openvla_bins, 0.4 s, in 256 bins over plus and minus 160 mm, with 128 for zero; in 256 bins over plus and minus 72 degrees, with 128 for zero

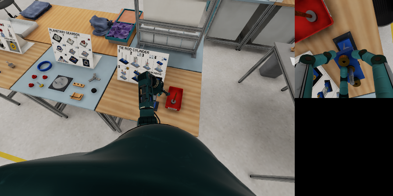R 55 -14 884, 1 49 87, -93 31 -17, 41, tips 0 -29 153, 25 15 153, -25 14 152. Base. Camera 1720, 0 -50 -87

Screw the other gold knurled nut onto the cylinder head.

128 128 129 128 128 128 65 128 130 128 126 126 128 130 127 129 128 128 128
